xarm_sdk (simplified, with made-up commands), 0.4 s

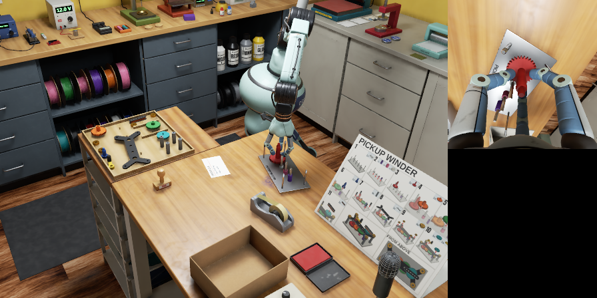R 160 -597 859, -3 2 -100, 73 68 -1, 28, tips 0 -22 147, 19 11 147, -19 11 146. Base. Camera 624 -1948 1824, -38 73 -56, 88 47 1
arm.set_servo_cartesian([159.7, -597.1, 859.3, -179.5, -2.1, 133.0])
arm.set_gripper_position(169)
arm.move_thumb(0.0, -22.3, 146.7)
arm.move_index(19.1, 11.3, 146.9)
arm.move_middle(-19.0, 11.0, 146.3)
base.move(0.0, 0.0, 0.0)

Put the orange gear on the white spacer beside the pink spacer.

arm.set_servo_cartesian([160.6, -596.4, 891.0, -179.4, -1.5, 133.0])
arm.set_gripper_position(170)
arm.move_index(19.1, 11.5, 146.9)
arm.move_middle(-19.5, 10.8, 146.4)
base.move(-0.1, 0.0, 0.0)
